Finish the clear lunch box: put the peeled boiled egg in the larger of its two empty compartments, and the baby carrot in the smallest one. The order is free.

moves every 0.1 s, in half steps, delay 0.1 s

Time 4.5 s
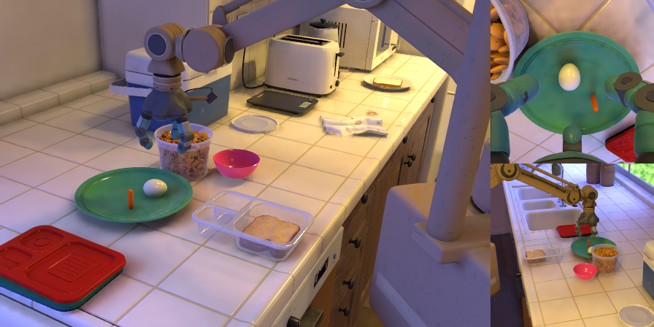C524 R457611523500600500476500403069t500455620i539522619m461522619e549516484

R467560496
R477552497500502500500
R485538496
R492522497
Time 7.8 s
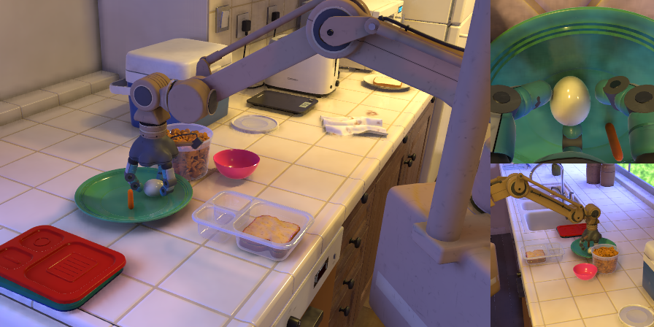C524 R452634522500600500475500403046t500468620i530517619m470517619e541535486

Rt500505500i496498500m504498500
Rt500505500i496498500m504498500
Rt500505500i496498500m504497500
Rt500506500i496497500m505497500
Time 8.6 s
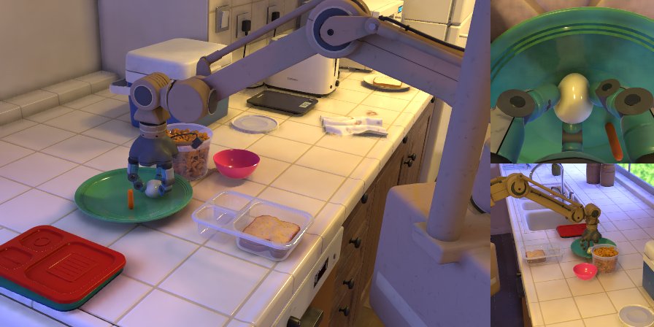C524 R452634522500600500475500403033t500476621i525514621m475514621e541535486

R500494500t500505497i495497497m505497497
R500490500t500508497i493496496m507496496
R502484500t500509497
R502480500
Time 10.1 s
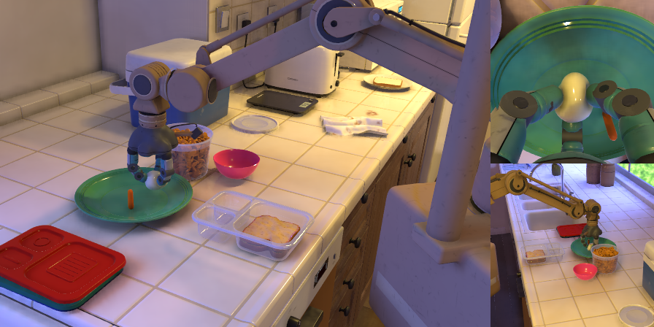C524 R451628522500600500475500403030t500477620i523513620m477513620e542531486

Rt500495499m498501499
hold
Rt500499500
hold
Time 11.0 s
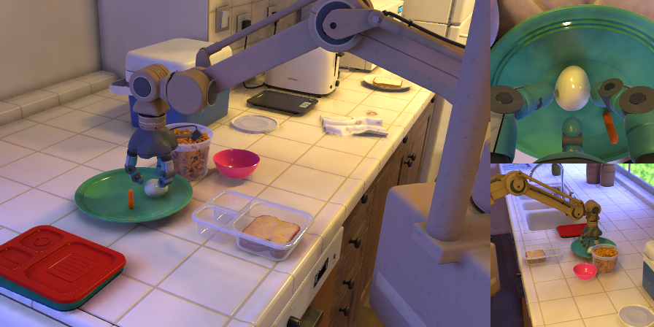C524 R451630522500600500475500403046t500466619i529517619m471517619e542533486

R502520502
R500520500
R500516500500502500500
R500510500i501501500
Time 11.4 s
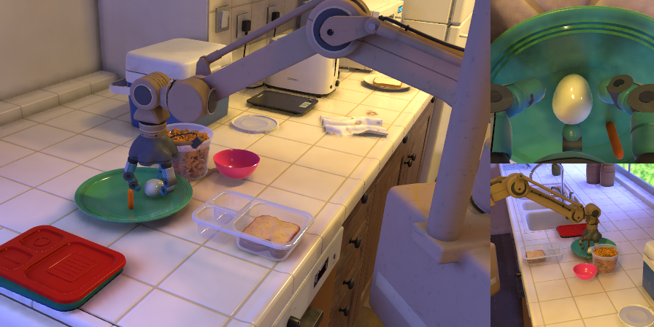C524 R451635522500600500474500404058t500460619i534519619m466520619e541535486

R502506500
hold
hold
R500498500
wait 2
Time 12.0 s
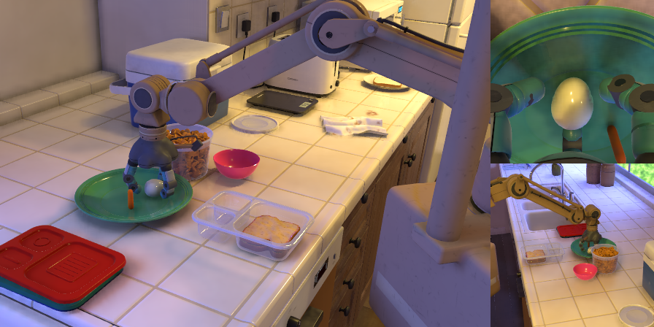C524 R451635522500600500473500404059t500460619i534520619m466520619e541536486

Rt500503500i498499500m502499500
Rt500505500i496498500m503498500
hold
Rt500505500i496498500m503498500
Rt500505500i496498500m503498500
Rt500505500i496498500m503498500
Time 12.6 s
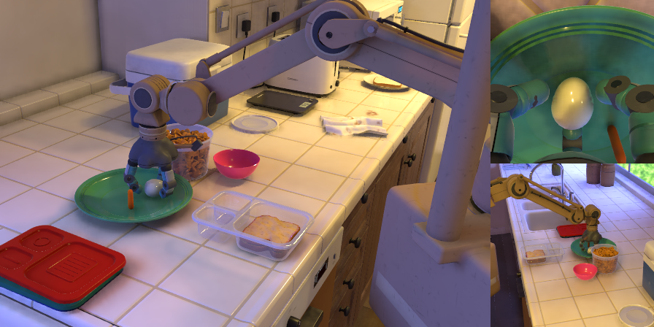C524 R451635522500600500473500404050t500466619i531518619m469518619e541536486

Rt500505500i496498500m503498500
Rt500505500i496498500m503498500
Rt500505500i496498500m503498500
Rt500505500i496498500m503498500
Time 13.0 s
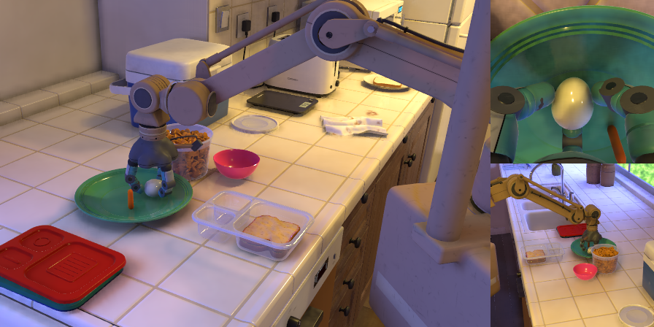C524 R451635522500600500473500404041t500471620i527515619m472516619e541536486

Rt500505500i496497500m504498500
Rt500506500i495497500m504498500
Rt500506500i494497500m505497500
Rt500503499i494496499m505497499
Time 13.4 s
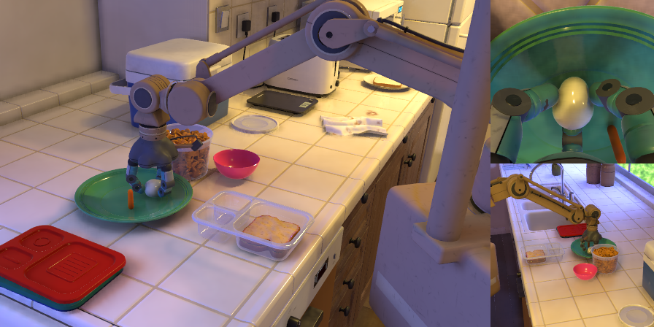C524 R451635522500600500473500404036t500475621i525514621m473515620e541536486

Rt500501498i497498498m506496499
Rt500504498i495497497m503498498
Rt500506498i494497497m504498498
R500498500
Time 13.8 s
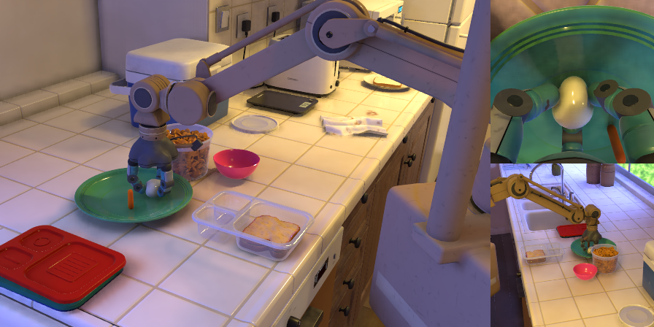C524 R451635522500600500473500404033t500476621i524514621m475515621e541536486

R502492500
R502486500
R500484500
R500484500
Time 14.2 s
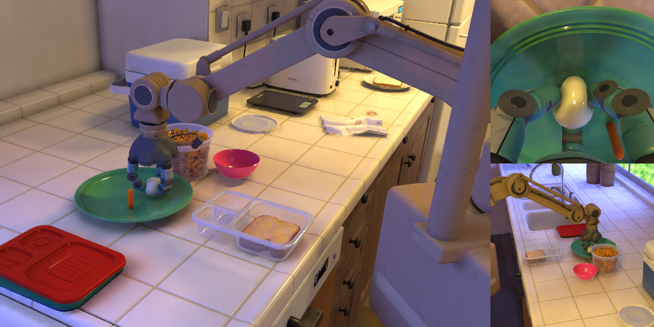C524 R452633522500600500473500404032t500477621i523513621m475515620e541534486

R500486500
R500488500
hold
hold
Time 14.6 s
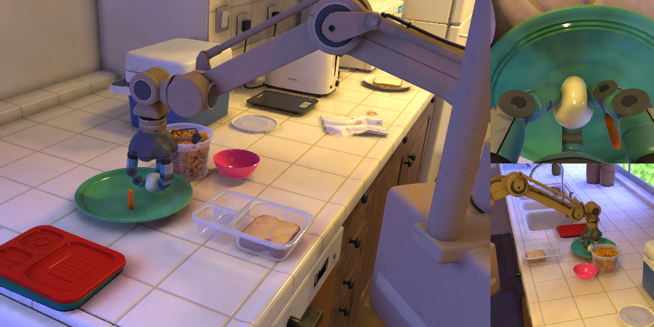C524 R451631522500600500473500404032t500477621i523513621m475515620e541533486

hold
R506490497
R513478494
R521466491
R527462490
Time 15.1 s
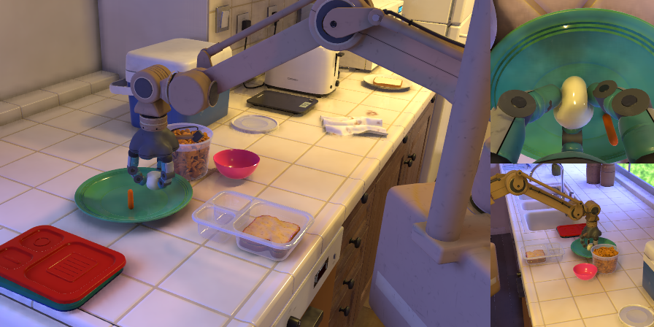C524 R453628521500600500473500404032t500477621i523513621m475515620e543528485

R534466483
R541474478
R545482474
R547486473
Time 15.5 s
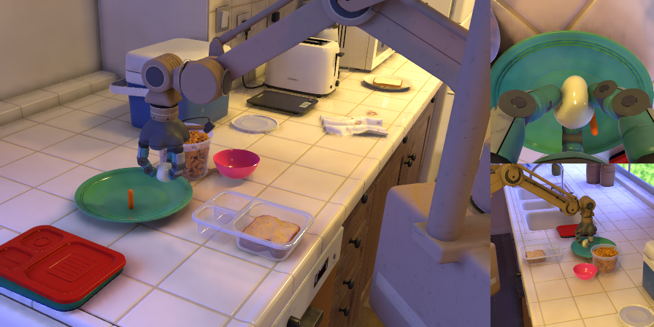C524 R461622517500600500473500404032t500477621i523513621m475515620e548516483

R553488473
R557488472
R559492472
R557496472
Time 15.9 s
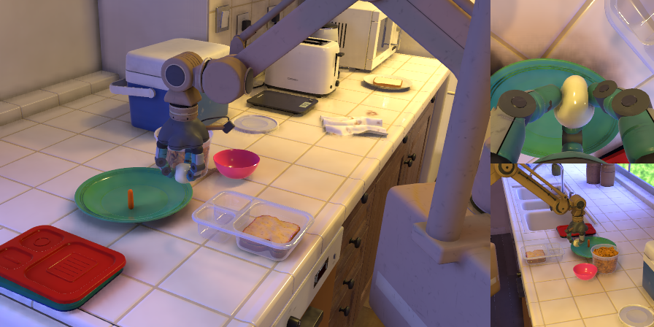C524 R472620511500600500473500404032t500477621i523513621m475515620e554506480

R555498472
R555498472
R555500472
R553502475
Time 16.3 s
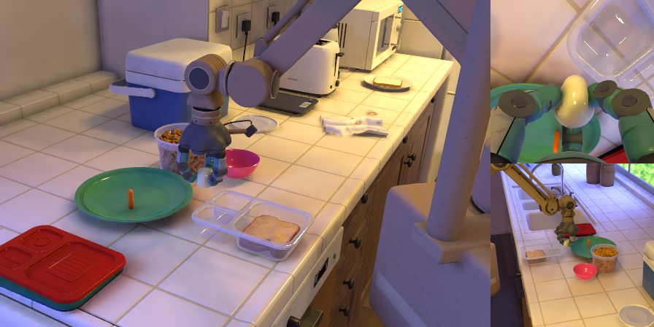C524 R484619506500600500473500404032t500477621i523513621m475515620e559499477

R549506477
R545510478
R534510481
R523508489
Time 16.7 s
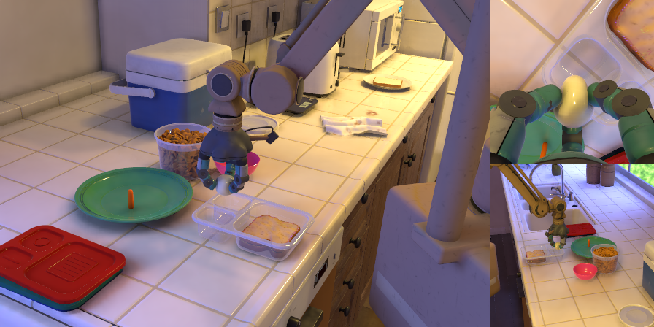C524 R495621501500600500473500404032t500477621i523513621m475515620e561496476

R511504494
hold
R502500500
hold
hold
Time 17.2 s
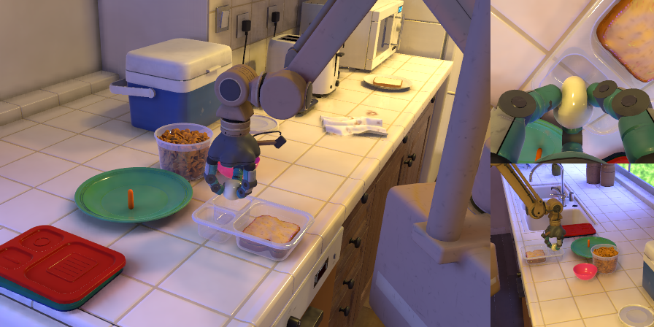C524 R497622500500600500473500404032t500477621i523513621m475515620e561496476

R500502498
R499506496
R500512498
R502516500
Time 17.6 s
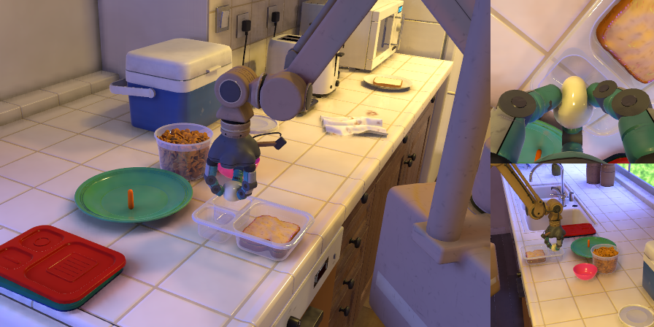C524 R497623499500600500473500404032t500477621i523513621m475515620e560497476

R500518500
R500516498
R499514496
R500510498
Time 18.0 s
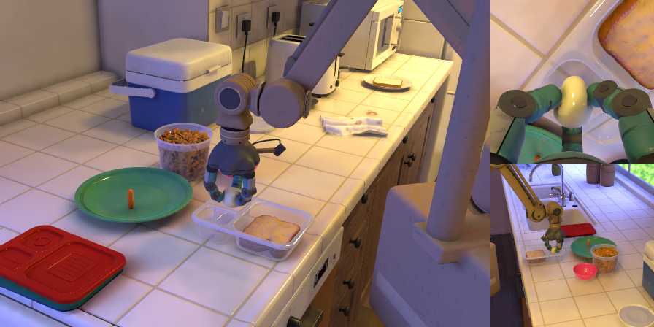C524 R497627499500600500473500404032t500477621i523513621m475515620e558500477

R500504498
hold
hold
hold
Rt500503498i496498498
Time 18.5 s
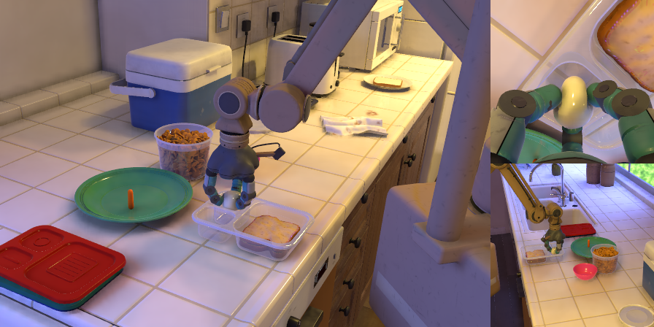C524 R497628499500600500473500404032t500477621i523513621m475515620e558500477

Rt500497499i500500499m501500499
Rt500491499i504503499m497501499
Rt500490499i505503499m497502499
Rt500492499i505503498m497502499
Ri504502500
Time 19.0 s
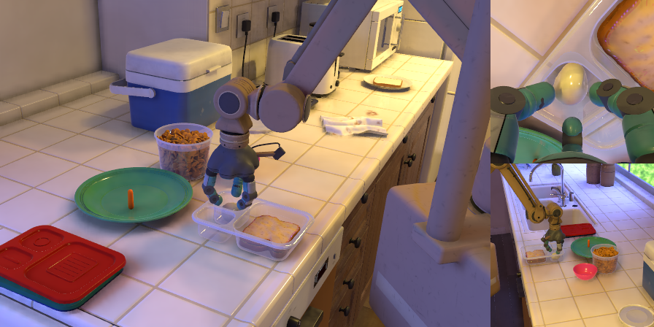C524 R497628499500600500473500404042t500468619i527515620m472516619e558500477

Ri503502500
hold
Rt500498501
Rm499501501
Ri502501501
Ri502501501
Rt500498501
R500494502i503501501
R500482502m498501501
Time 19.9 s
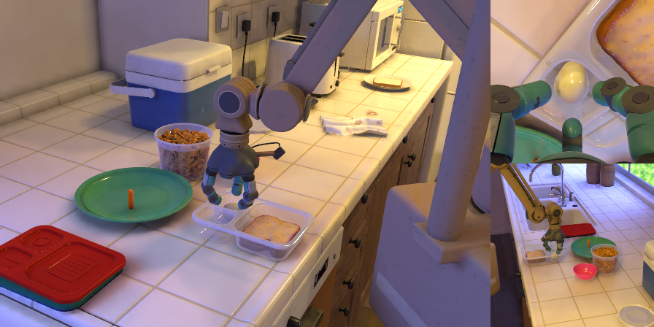C524 R497628499500600500473500404046t500467619i529517619m471516620e558500476

R496468503500498500500i501500500m499500500
R492460501500496500500t500501500i499500500
R480462503500494500500
R464472505500492500500
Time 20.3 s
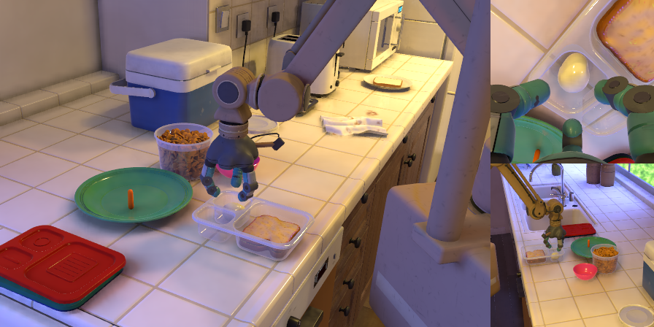C524 R495621499500600500475500403048t500465620i530517620m471517620e562496475

R447480509500490500500
R433486509500488502500
R425490510500486502500
R421490513500486500500
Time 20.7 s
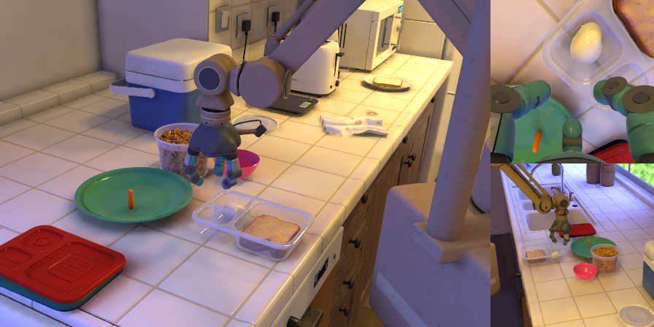C524 R483617501500600500483500401047t500466620i529517620m471517620e558500475

R421492511500488500500
R424496506500488502500
R424500506500488502500
R422502507500488502500
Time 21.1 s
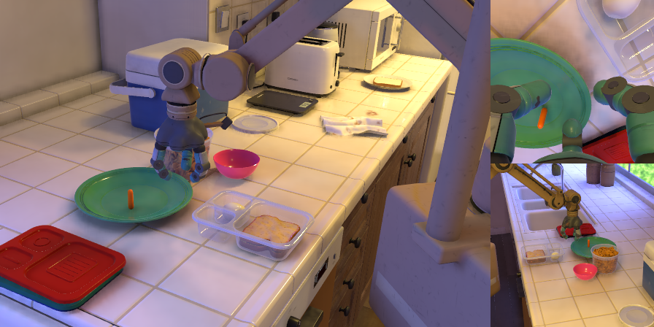C524 R466616503501600500493500400047t500466620i529517620m471517620e550509476

R418508509500488502500
R418514507500488502500
R430518505500490502500
R448522505500492502500
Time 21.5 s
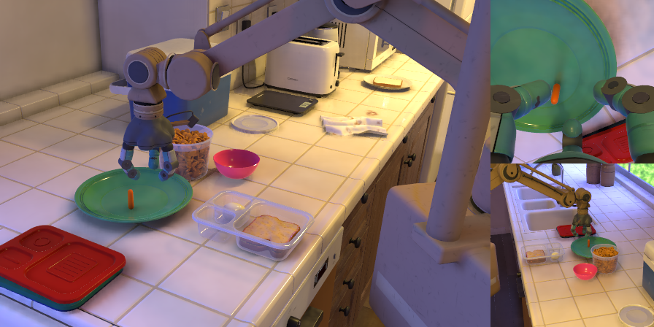C524 R448618504501600500502500400047t500466620i529517620m471517620e542524477

R466530505
R480540503
R490544501
R494542501
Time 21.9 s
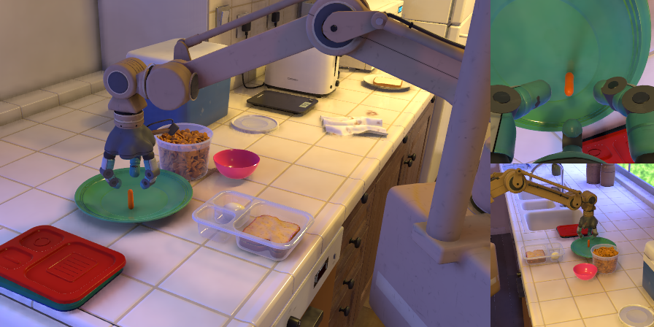C524 R442625505500600500504500400047t500466620i529517620m471517620e538535478

R498528500
R500512500
hold
hold
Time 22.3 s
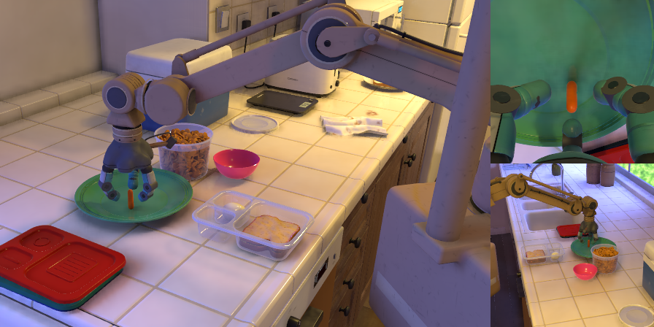C524 R441630505500600500504500400047t500466620i529517620m471517620e537538478

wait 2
Rt500504500i497498500m503498500
Rt500506500i495497500m505497500
Rt500506500
Rt500506500i495497500m505497500
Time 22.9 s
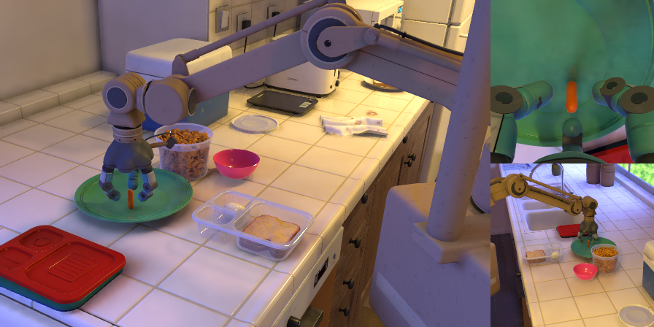C524 R441630505500600500504500400041t500470620i527515620m473516620e537538478

Rt500506500i495497500m505497500
Rt500506500i495497500m505497500
Rt500506499i495497499m505497499
Rt500506500i494496502m506496502
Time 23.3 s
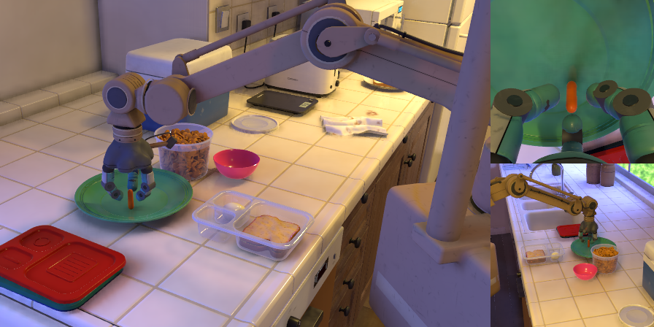C524 R441630505500600500504500400028t500477620i522513620m478513620e537538478

Rt500506500i494496503m506496503
Rt500505500i493496501m507496501
Rt500506499i493496498m507496498
Rt500506500
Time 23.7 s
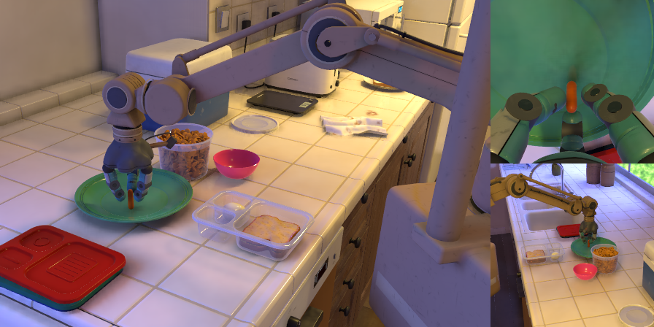C524 R441630505500600500504500400016t500483620i516510623m483510623e537538478

Rt500506500m504498499
Ri498499499m501499500
Rt500503497m502499499
Ri498499499m503498498
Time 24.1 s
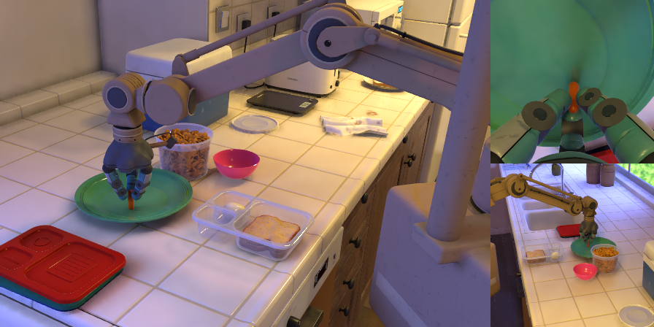C524 R441630505500600500504500400009t500488620i513508622m486508622e537538478

Rt500501498i497499499m504498498
hold
Ri497499499
R502492500i497499498
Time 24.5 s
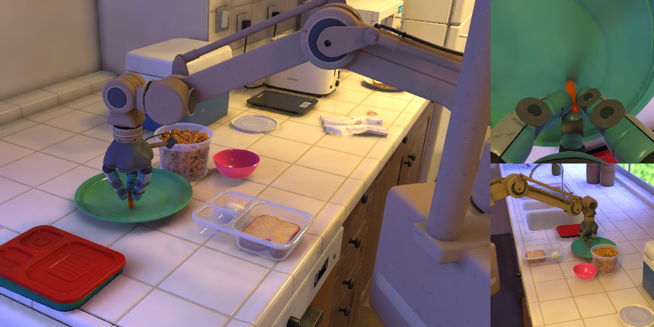C524 R441630505500600500504500400008t500488619i513508622m486508622e537538478

R502482500i497499499m503499498
R504470497i498500499m503499498
R506462497i498500499m503499498
R513458494t500501500i497500499m503499498
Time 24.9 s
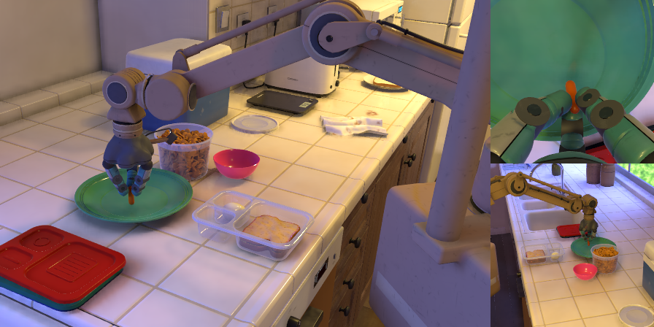C524 R442626505500600500504500400007t500488619i513507622m486508622e539533477

R527456488500500502500
R542460480503500506500
R555466474505500507500i497500498m504499498
R561474472505500507500i497500498m504499498
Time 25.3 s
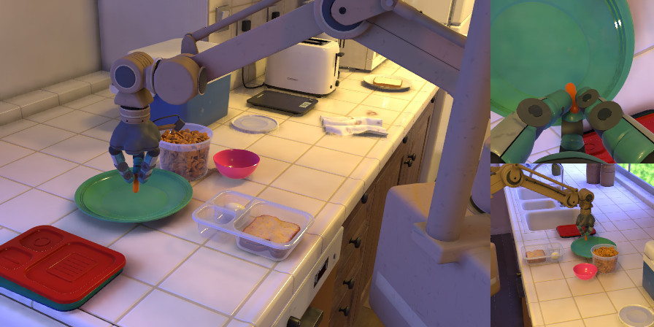C524 R448617502497600502504502400008t500488619i513507622m486508622e545517475

R561480472505500507500i497500498m504499498
R557486472505500507500i497500499m504499498
R557492472503500508500i497500499m504499498
R559496474503500508500t500500499i497500498m504499498
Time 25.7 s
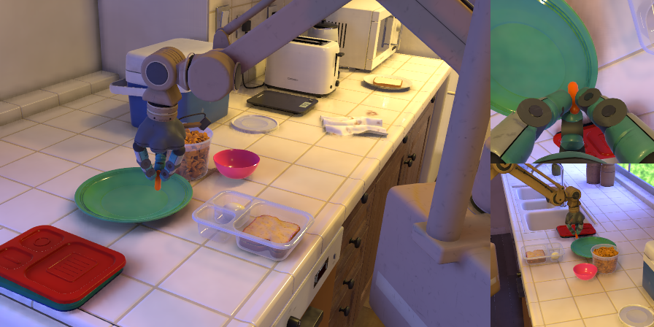C524 R461614496490599505504506400008t500488619i513508622m486508622e553503471

R562498478505500507500i497500498m504499498
R564500477505498507500i497500499m504499498
R561500474503498508500i497500499m504499498
R559502474503500508500t500501500i497500499m504499498
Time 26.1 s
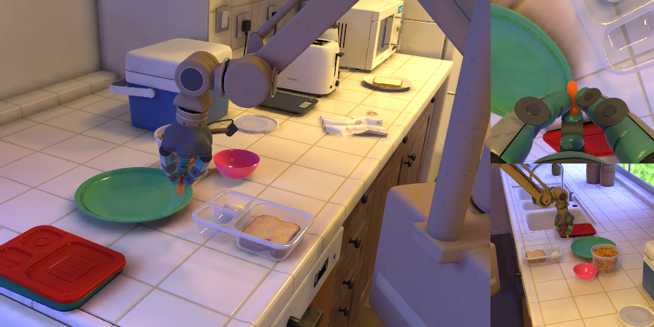C524 R474614491484598508504509400008t500488619i513508622m487508621e561495468

R555504474505500507500i497500498m504499498
R547506475503500506500i497500499m504499498
R536510481503500504500i497500499m504499498
R524518487503500504500i497500499m504499498
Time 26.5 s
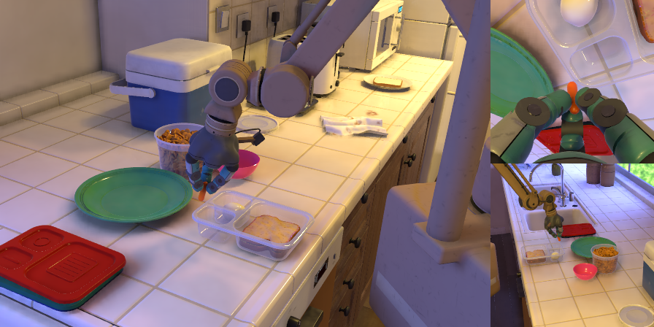C524 R485615486479597511503512401008t500488619i513508622m487508621e565490465

R517522490i496500498m504499498
R511518492i496500498m504499498
Ri497500498m504499498
Ri497500499m504499499
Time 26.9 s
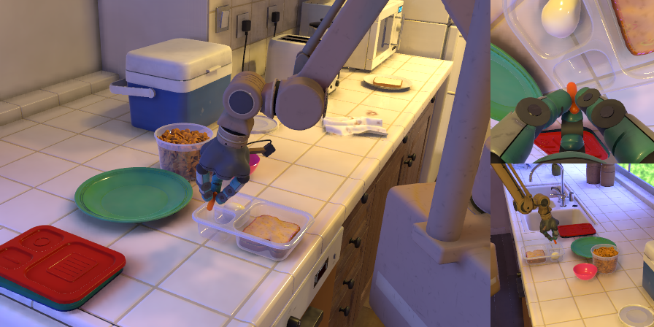C524 R489619484477597512503513401008t500488619i513507621m487508621e564491465

Ri497500499m504499498
Ri497500499m504499498
R500504502i496500499m504499498
R500510502i496500498m504499498
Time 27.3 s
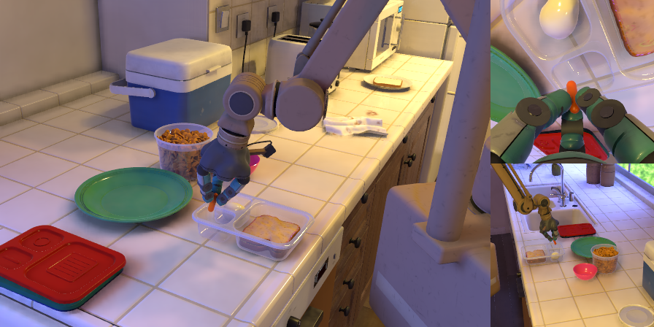C524 R489619484477597512503513401008t500488619i513508622m487508622e563492465

R500516502i496500498m504499498
R500522502i496500498m504499498
R500526502i498501499m504499498
R500530502i498501499m504499498
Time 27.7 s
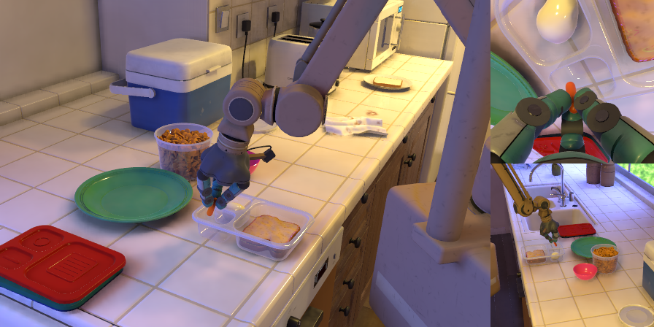C524 R489623484477597512503513401007t500487620i512507621m486508622e560495466

R500528502i499501499m504499498
R500520502i499501499m504499498
R500512500i499501500m504499498
Ri499501500m504499498
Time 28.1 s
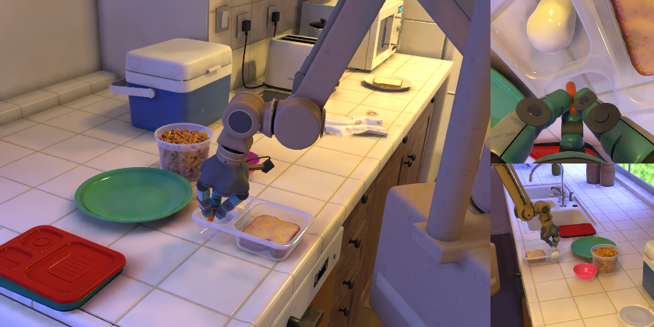C524 R488628485477597512503513401007t500487620i512507621m486508622e557498467

R500500500i499501500m504498498
R500500500i498501499m505498497
Ri497501499m505498498
Ri499500500m502499499
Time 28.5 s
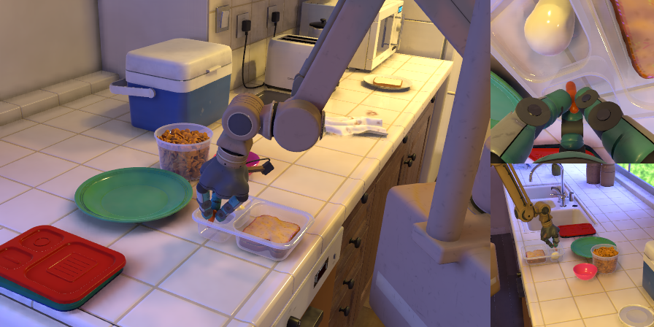C524 R488629485477597512503513401008t500488619i513507622m487508622e557498467

Rt500501500m499500500
Rt500499500i500500499m499501499
Ri503502500m497502498
Rt500498499i503502497m495503498
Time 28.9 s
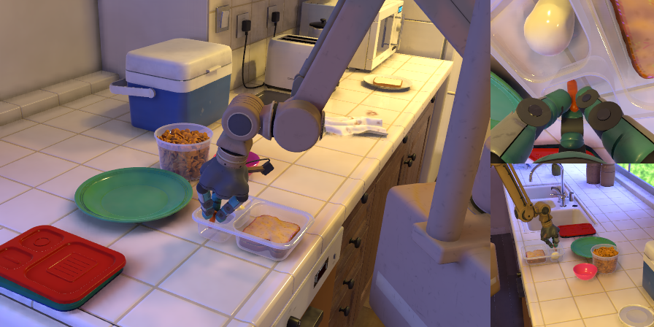C524 R488629485477597512503513401008t500487620i513508622m487508622e557498467

Rt500498500i505503498m494503499
Rt500496500i507504497m492504497
Rt500495500i505503498m495503498
Rt500494500i502501499m498501499
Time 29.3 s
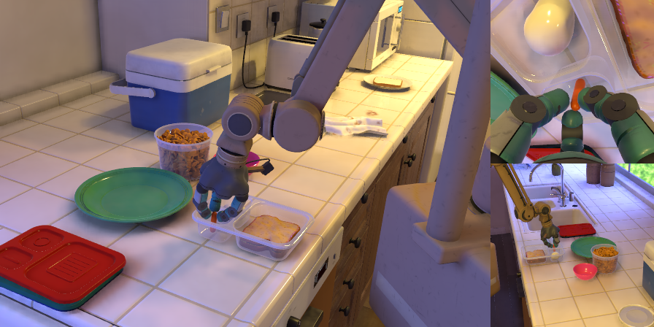C524 R488629485477597512503513401017t500484619i517510619m482510619e557498467

Ri502501501m500500501
Ri502501502m502499501
hold
Ri502501502
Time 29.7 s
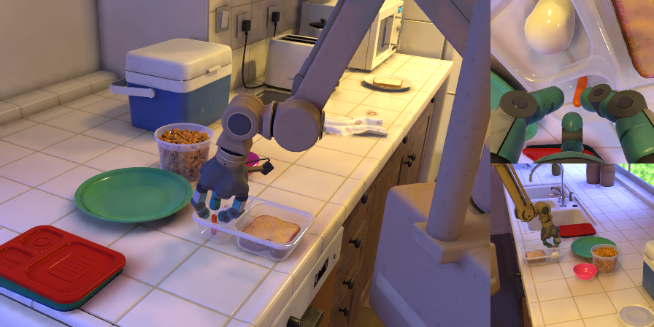C524 R488629485477597512503513401021t500479619i518510618m481511619e557498467

hold
hold
R502488500i502501501
R502474500
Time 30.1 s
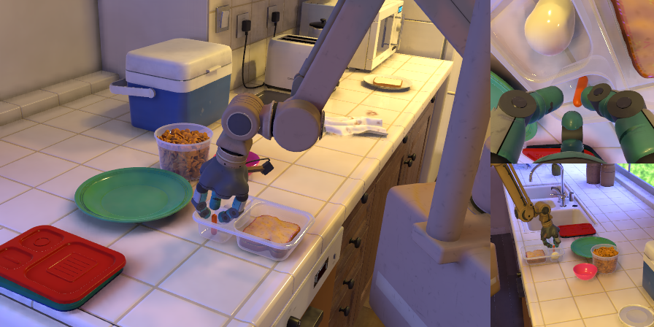C524 R488629485477597512503513401021t500479619i518511619m483510619e557498467

R502468500i501500500
R502472500i499499499
R502474500m499500500
R502476500i499499500
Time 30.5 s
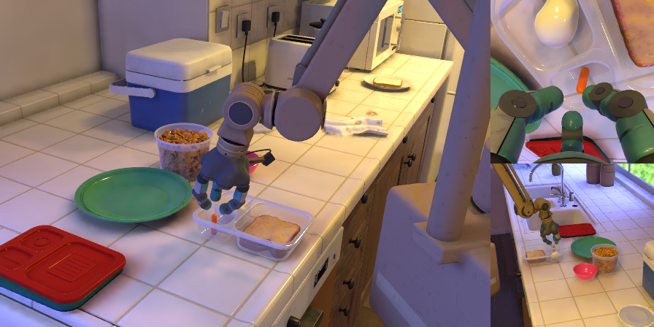C524 R489622485477597512503513401021t500479619i519511619m483510619e561493466

hold
R500496500
hold
hold
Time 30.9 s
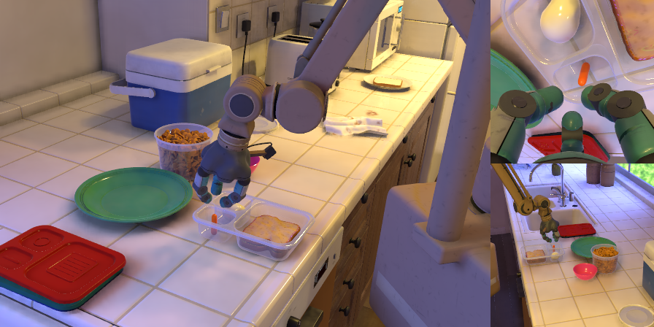C524 R489620485477597512503513401021t500479619i518511620m482510619e563492466

R502492500t500498500i502501500m498501500
R502486502500500498500t500494500i505503500m495503500
R505478505497500494500t500491500i508504500m492505500
R507472507497500494500t500489500i510506500m490506501
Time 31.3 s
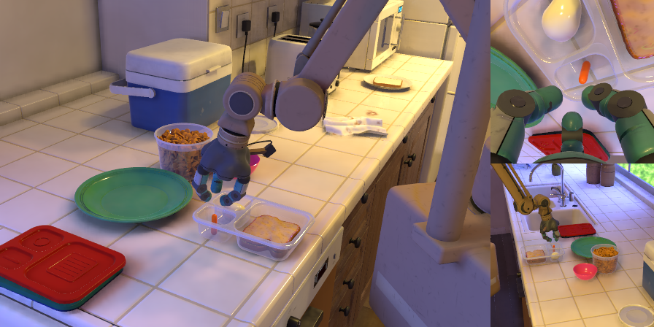C524 R489618485479597511503512401027t500476619i520512619m480512619e565491466

R507466507495500493500t500489500i511506500m489506501
R509462507495500493500t500488500i511506500m489506500
R509462507497500492500t500488500i511506500m489507500
R509460507497500492500t500488500i511507500m489507500
